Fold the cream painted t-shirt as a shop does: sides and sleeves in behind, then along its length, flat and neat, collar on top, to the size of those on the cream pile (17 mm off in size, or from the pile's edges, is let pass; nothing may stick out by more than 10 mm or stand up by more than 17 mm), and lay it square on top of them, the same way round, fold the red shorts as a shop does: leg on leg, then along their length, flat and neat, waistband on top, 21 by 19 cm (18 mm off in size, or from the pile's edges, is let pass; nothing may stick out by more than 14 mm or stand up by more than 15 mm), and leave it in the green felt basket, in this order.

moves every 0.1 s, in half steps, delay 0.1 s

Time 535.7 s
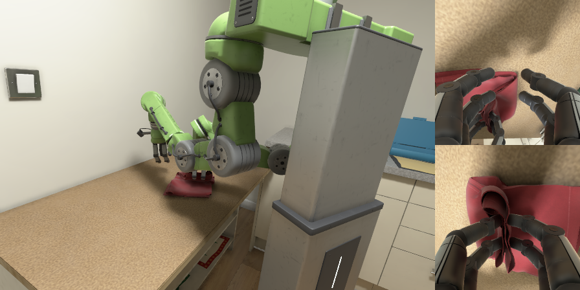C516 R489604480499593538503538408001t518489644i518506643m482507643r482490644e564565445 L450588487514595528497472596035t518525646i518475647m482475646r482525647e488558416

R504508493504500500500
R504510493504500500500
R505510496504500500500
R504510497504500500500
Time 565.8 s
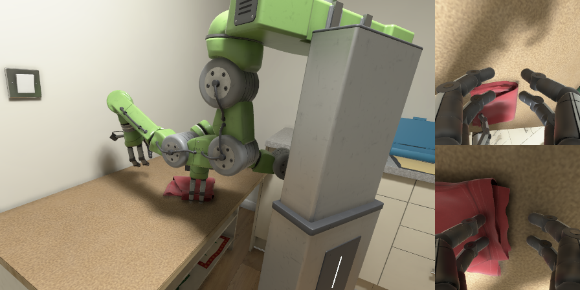C516 R490610448498599511503511401058t518463647i518537646m482537647r482463647e566567441 L433587471524592530497469595035t518525646i518475647m482475646r482525647e479553411

R502494492
R503492495
R503484495497500501500 L505498498
R503478495 L507498499499500502500
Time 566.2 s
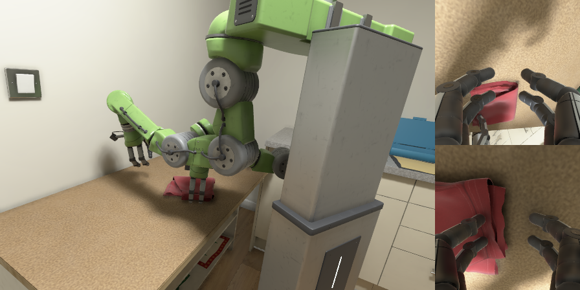C516 R490608446498600509503509400059t518463647i518537646m482538647r482462647e566566441 L433587471524592530497469595035t518525646i518475647m482475646r482525647e479553411

R504468497496500500500 L512496500496500503500
R506464501 L514496499494500503500
R509460508496500500500 L520496497491500504500
R513462510496500500500 L522496498490498506500
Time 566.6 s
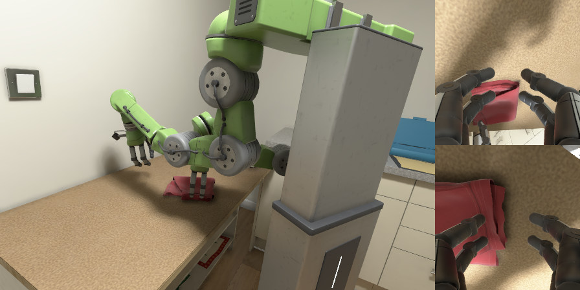C516 R491601447498600506503506400059t518463647i518537646m482538647r482462647e566563441 L435587470522594527498473596035t518525646i518475647m482475646r482525647e481552411

R515464515496500500500 L523496499490498506500
R514468517496500500500 L523494499490500506500
R512472523497500498500 L524496498490500506500
R513474526497500498500 L522496498490498506500
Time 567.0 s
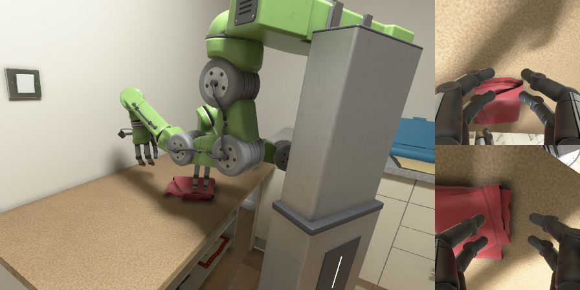C516 R493594450498600503503503400059t518463647i518537646m482538647r482462647e567559443 L439586470517596520498480598035t518525646i518475647m482475646r482525647e485551411

R512480527497500498500 L520496497491498504500
R511484525 L519496499492500502500
R509490517499500497500 L514498499494500503500
R506494510 L509498500
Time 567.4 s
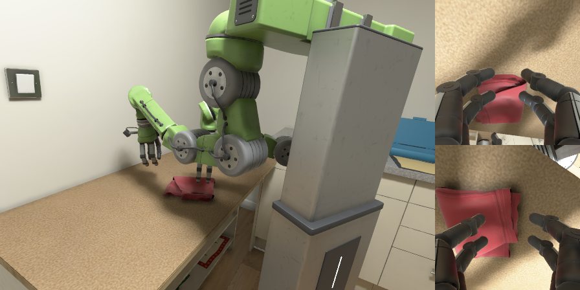C516 R495591455499600501503501400059t518463647i518537646m482538647r482462647e567555445 L442586470515598515497486599035t518525646i518475647m482475646r482525647e487549411

R504498505
Re502482501
R503498499
hold
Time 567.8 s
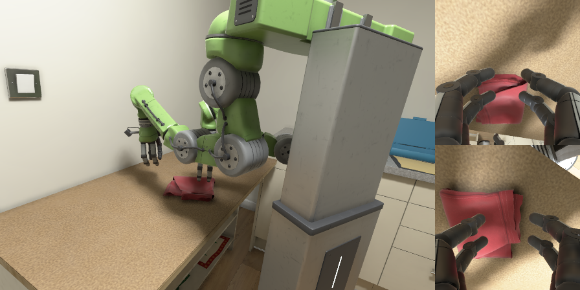C516 R496591456500600501503501400059t518463647i518537646m482538647r482462647e568554445 L443586470514598514497486599035t518525646i518475647m482475646r482525647e487549411

hold
R503498504 L506498501
R503498511498500499500t500501500m500499500r500501500 L511498504497500501500
R504496521497500501500t500505499i500494499m500494499r500507499 L519498511495500502500
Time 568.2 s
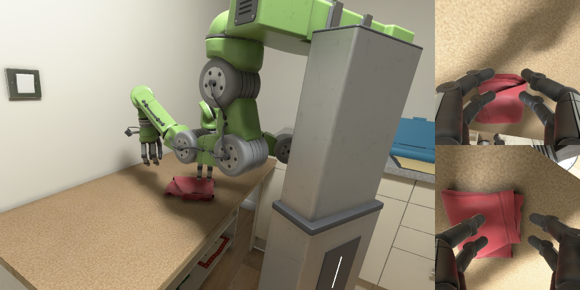C516 R496591457500600500503500400058t518463647i518537646m482538647r482462647e567554445 L443586470514598514497487599035t518525646i518475647m482475646r482525647e488549411

R506496531496500500500t500503500i500498500m500498500r500502500 L527500517494500503500
R509496542496500500500t500505499i500494499m500494499r500506499 L536502522491500504500
R509496549493500501500t500512498i500484497m500484497r500516497 L540504527488500505500
R507498552493500501500t500501500i500498500m500498500r500502500 L543504529487500507500
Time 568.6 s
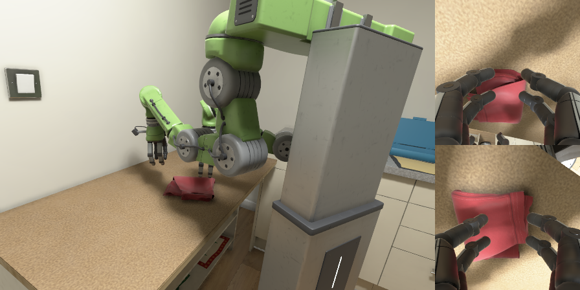C516 R497590465500600496503496400044t518470646i518530645m482530645r482470646e567552448 L449587474511599507498493600035t518525646i518475647m482475646r482525647e489549414

R507498552493500501500t500508499i500489499m500489499r500511499 L545506530487500507500
R507498550496500500500t500497501i500505502m500504502r500495502 L543508529488500505500
R506498547496500500500t500501501i500501501m500501501r500499501 L542510528488500505500
R505504544493500501500 L543514526487500507500
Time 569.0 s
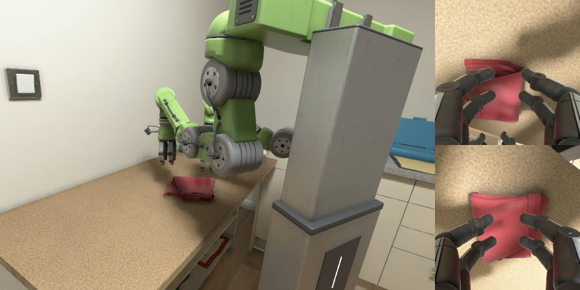C516 R497590474500600492503492400037t518473646i518526646m482526646r482474646e566551451 L457588480508600499498501600035t518525646i518475647m482475646r482525647e491548417

R503506543493500501500t500502500i500499500m500499500r500501500 L544516524487500507500
R504512541495500502500t500506498i500492498m500491498r500509498e490494522 L543518526490500506500
R504514539496500500500t500502500i500499500m500498500r500502500 L539522524490500506500
R503518531496500500500t500504499i500495499m500495499r500506499 L531524518493500505500
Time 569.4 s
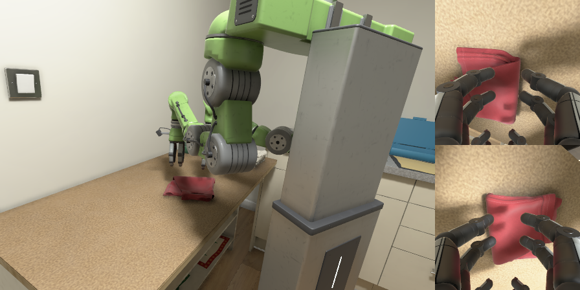C516 R498592483500599487503487401032t518476646i518524645m482523646r482477646e564550456 L465592485503599490498510599035t518525646i518475647m482475646r482525647e494548422

R502518524t500499501i500502501m500503501r500497501 L523522513494500503500
R502520517i500501501m500502501e500502509 L514522508496500503500e503502511
R501520510r500497501 L507520504496500503500
R502520505 L504516500
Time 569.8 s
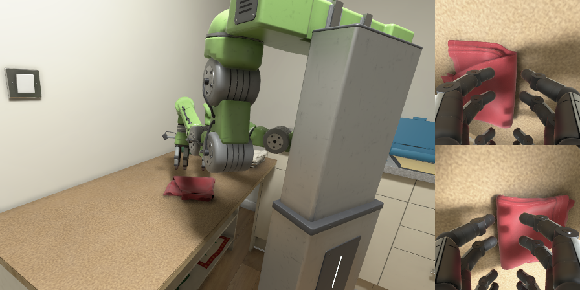C516 R498597488501599485503485401033t518476646i518525646m482524646r482475646e563550459 L469597488500599485497515599035t518525646i518475647m482475646r482525647e495549426

R501518503 L503514499498500499500
R502512501 L503508499
L500506500
R503502499 L501502498
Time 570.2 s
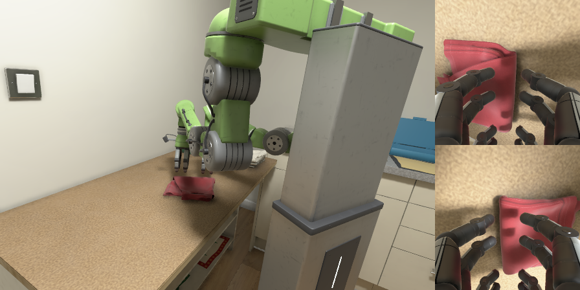C516 R498600489500599485503485401033t518476646i518525646m482525647r482475647e563552459 L469600488501599484497516599035t518525646i518475647m482475646r482525647e495550426

R501500498
hold
hold
R501500498 L501500498
R501510498 L501510498
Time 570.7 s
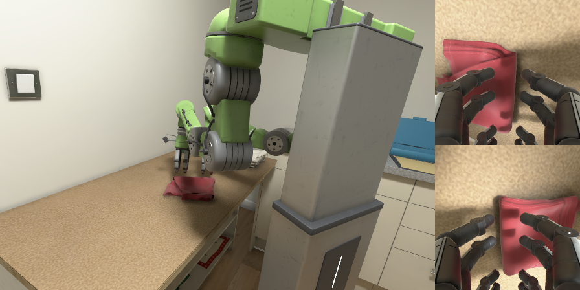C516 R498600489500599485503485401033t518476646i518525646m482525647r482475647e563552459 L469600488501599484497516599035t518525646i518475647m482475646r482525647e495550426

R502520497 L502518497
R503526495 L503524495
R503526495 L501524494
R500526496 L501526494
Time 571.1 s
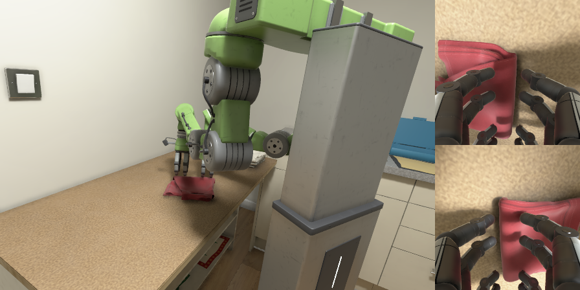C516 R498604488501599485503485401033t518476646i518525646m482525647r482475647e563554459 L469604487501599484497516599035t518525646i518475647m482475646r482525647e495552426

R500526496 L502524497
R503526495 L502524497
R503524495 L502522497
R502518497 L502516497
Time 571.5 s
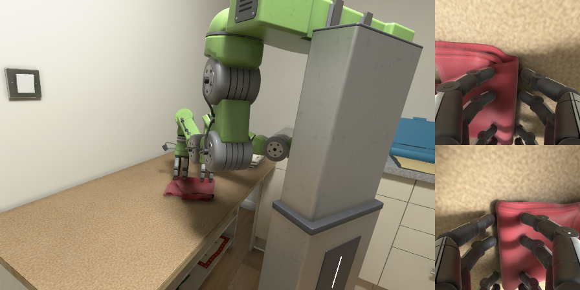C516 R498610487501599485503485401033t518476646i518525646m482525647r482475647e564557458 L469609487501599484497516599035t518525646i518475647m482475646r482525647e495556425

R501510498 L500510496
R502508497 L502506497
R502508497 L502506497
R502508497 L502506497
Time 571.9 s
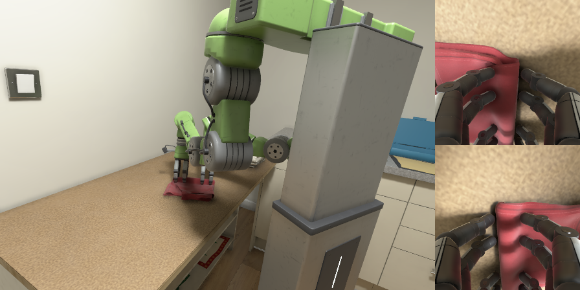C516 R498613487500599485503485401033t518476646i518524646m482524646r482475647e564559458 L469612486501599484497516599035t518525646i518475647m482475646r482525647e496558424

R501508498i500501501 L501506498
R501508498m500502501 L501506498
Lm500499501
R502510497
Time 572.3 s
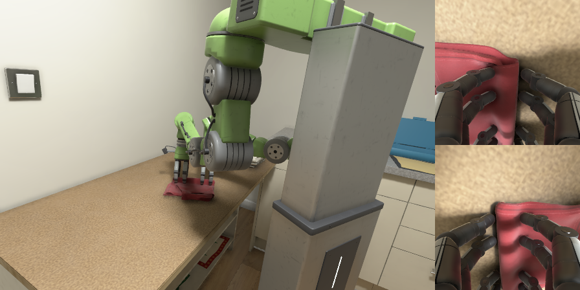C516 R498613487500599485503485401032t518476646i518524647m482524646r482475647e564559458 L469612486501599484497516599034t518525646i518475647m482475646r482525647e496558424

Ri500500501m500501500 L502506497t500498501i500502500m500501501r500499500
R503508495t500506499i500490498m500491498r500510498 L501506494t500492498i500513496m500511497r500488496
R501508494t500513496i500480493m500481494r500520493 Lt500483494i500525490m500524491r500475490
R502508492t500521492i500470487m500471488r500530487 L500508491t500476490i500534484m500534484r500466484
Rt500521491i500469485m500470486r500529486 L501504494t500481492i500528487r500473488
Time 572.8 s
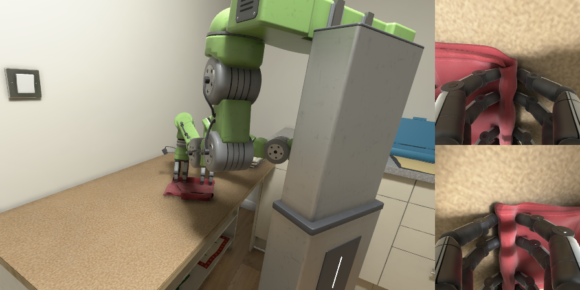C516 R498613486500599485503485401009t518486643i518511642m482512642r482487643e564560458 L469613485501599484497516599007t518513642i518489641m482488642r482510641e496558424

R503506495t500515494i500479491m500478491r500522490 L501504494t500487495i500521491m500522490r500480492
R503508495m500481492 L500506496
R502508492t500514495i500482492m500482493r500520491 L499506493t500487495r500480491
R503508490t500516494i500480491m500480491r500523490 L500506491t500486494i500521490m500523489r500478490
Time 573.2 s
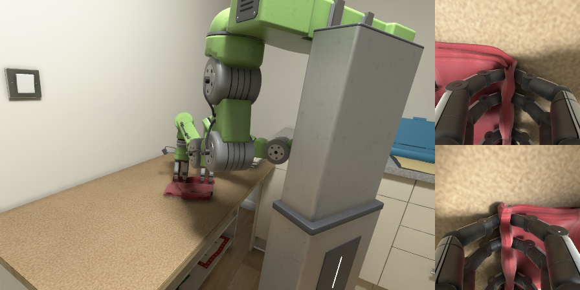C516 R498613486500599486503486401006t518487644i518509642m482509642r482488643e564560457 L469613485501599484497516599005t518512643i518491642m482489643r482510642e496558423

Rt500517492i500478489m500478489r500525488 L500506491t500485493i500523489m500525488r500477489
R503510490t500518492i500477488m500477489r500526487 L500506491t500484493r500476489
R504510489t500519491i500476487m500476488r500527486 L500506491i500524488m500525487r500476488
R504508489 L501506489m500525487r500475488
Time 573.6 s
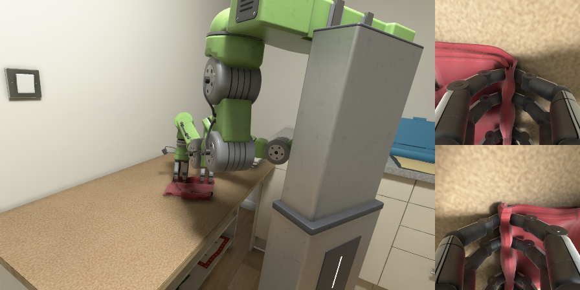C516 R498613485500599486503486401005t518487644i518509643m482509643r482488644e565560457 L469612484501599485497516599004t518512644i518491642m482489643r482510643e496558422

R504510489 L500506488t500483492m500526487r500474487
R504510489 L500508488
R504508489 L500506488
R504508489 Lm500526486
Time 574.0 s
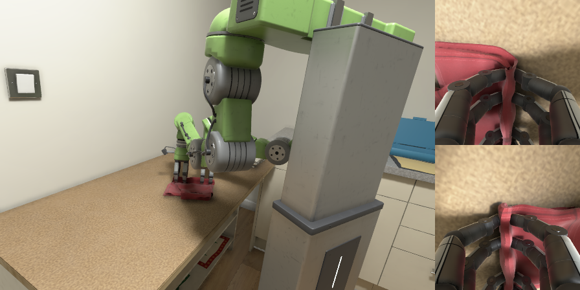C516 R498613484500599486503486401005t518487644i518509643m482508643r482488644e565560456 L469612484501599485497515599004t518512644i518492642m482490644r482510643e496559421

R504508489 L500508488
R503508490498500499500 L500508488i500524487
R503508490 L500506488
R503508490 L501506489
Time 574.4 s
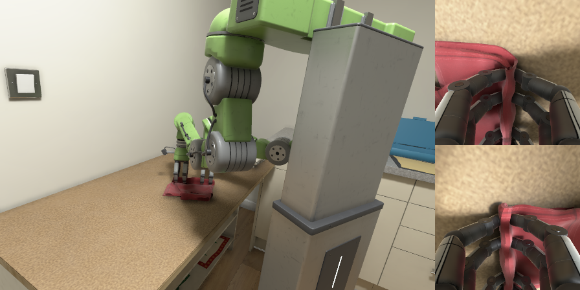C516 R498613483499599485503485401005t518487644i518509643m482508643r482488644e565560456 L469612482501599485497515599004t518512644i518492643m482490644r482510643e497559420

R503506490 Lt500482491
L499508493
L499508493
R503508495
hold
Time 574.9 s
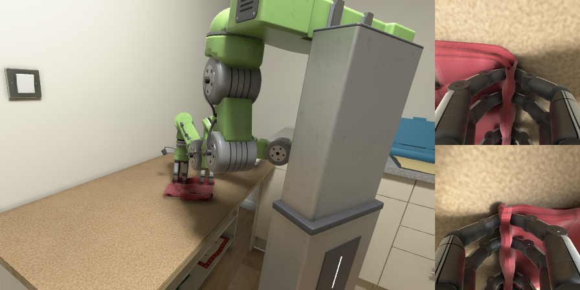C516 R498613483499599485503485401005t518488644i518509643m482508643r482488644e565560456 L469612482501599485497515599004t518512644i518492643m482490644r482510643e497559420

hold
R503506495499500497500 L499506493500502500500
R503502495 L499504493
R503498495500502496500 L499500493
R503494495 L499494493502500501500
R505488496501500498500r500527486 L499488493
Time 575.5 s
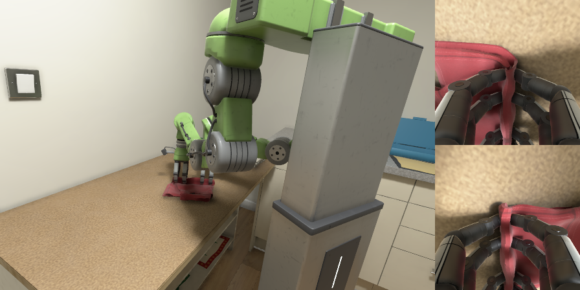C516 R498612482501599485502485401005t518488644i518509643m482509643r482489644e565560456 L469612482501599485498515599004t518512644i518492643m482490644r482510643e497559420

R504482497i500475487m500476487 L500482496504500500500
R504476497502500501500 L500476496
R504470497504500500500r500527485 L500470496504500500500i500524487r500473486
R502466497i500475486 L499464497506500501500m500527485
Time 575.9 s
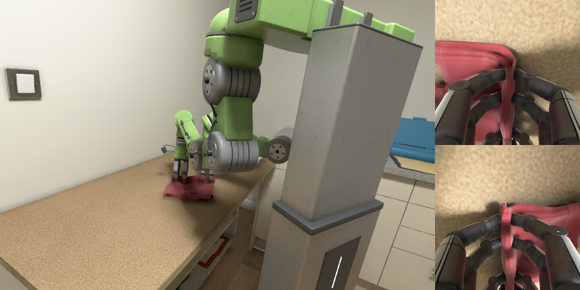C516 R498608482501599486502486401004t518488644i518509643m482509643r482489644e565558455 L469608481501599488498512599003t518512644i518492643m482489644r482510643e497557418

R502462497504500500500t500519491 L499462497506500501500
R502458497 L499456497506500501500
R502456497503500502500m500475486 L500456496506502501500t500482491
R502454497503500502500 L500454496507502504500
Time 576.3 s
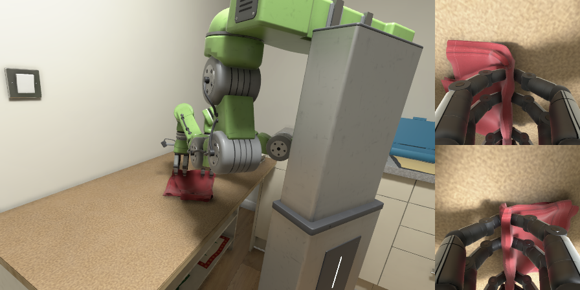C516 R498601481501599489502489401004t518488644i518509643m482509643r482489644e565555455 L469601481500600492497508600003t518512644i518492643m482489644r482510644e498555416

R501454498503500502500i500474486 L499454497507500504500
R502454501503500502500 L500452500507500504500
R502454501 L497452501505500503500
R501452503501502503500r500528485 L498452503506502501500
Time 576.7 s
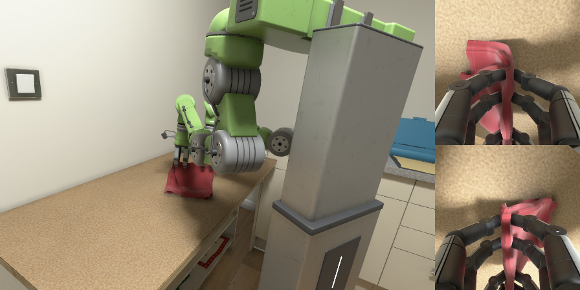C516 R498591481499600492502492400004t518488645i518509644m482509643r482489644e565549455 L469591481498600497498502600003t518512644i518492643m482489644r482510644e499550414

R500454504 L497452505506502501500e495484509
R498456508502502501500 L496454507505502503500
R494458506502502501500m500474486 L492458509503504504500
R489462508501504503500 L487462511503504504500
